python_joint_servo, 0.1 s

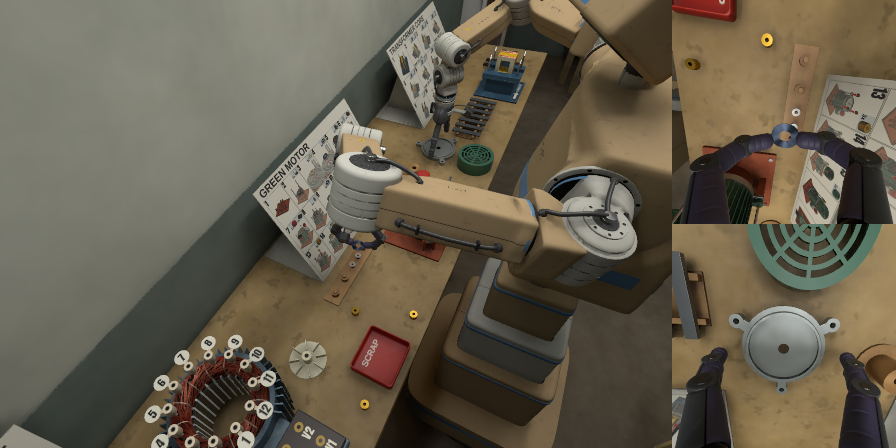R joints 98 42 -125 95 -60 3 52, 394 -348 44, 0 0 -100, 0 100 0, 126, tips 0 -75 146, 0 74 147. L joints 104 20 -116 94 -68 11 -7, 411 197 112, 0 0 -100, 98 17 0, 22, tips 0 20 130, 0 -19 130. Torso joints 541. Base. Camera 124 692 862, 38 -54 -76, -87 -48 -9
right.servo_j([1.717, 0.738, -2.179, 1.657, -1.045, 0.054, 0.905])
right.gripper.move(0.126)
right.move_thumb(0.000, -0.075, 0.146)
right.move_index(0.000, 0.074, 0.147)
left.servo_j([1.810, 0.352, -2.019, 1.636, -1.190, 0.186, -0.124])
left.gripper.move(0.022)
left.move_thumb(0.000, 0.020, 0.130)
left.move_index(0.000, -0.019, 0.130)
torso.move(0.541)
base.move(0.000, 0.000, 0.000)

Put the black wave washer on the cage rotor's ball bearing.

left.servo_j([1.819, 0.343, -2.009, 1.646, -1.200, 0.192, -0.107])
left.gripper.move(0.007)
left.move_thumb(0.000, 0.017, 0.128)
left.move_index(0.000, -0.013, 0.128)
